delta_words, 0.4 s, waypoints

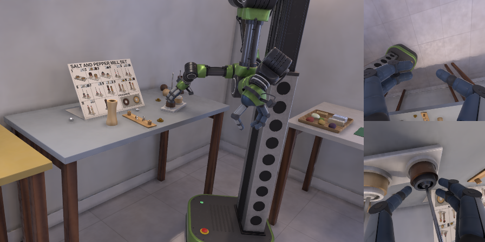R -17 535 1820, -56 82 9, -36 -15 -92, 50, tips 0 -34 145, 12 36 147, -12 30 146. L 257 373 986, 0 100 0, -87 0 -49, 42, tips 0 30 129, 12 -29 131, -12 -29 131. Base. Camera 605, 3 35 94, 100 -9 0

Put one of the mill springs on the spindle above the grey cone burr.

R right 3 up 10 near 1 open 3t500499500i500499499m500504501 L right 0 open 1t500500500i500500500m500500500 B500500500
